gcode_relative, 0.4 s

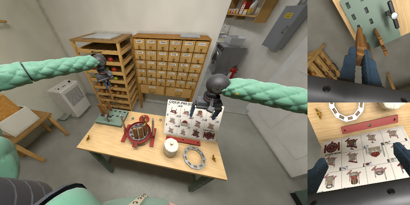R 568 -189 353, 0 0 -100, 0 100 0, 110. L 776 500 334, 0 0 -100, -75 66 0, 11. Camera 146 17 800, 73 13 -67, 17 -99 0

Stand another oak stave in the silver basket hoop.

T1 G91 G1 X-0.4 Y-0.1 Z0.2
T2 G91 G1 X-13.7 Y-30.2 Z38.4 A0.0 B-0.2 C-16.2 S0.0
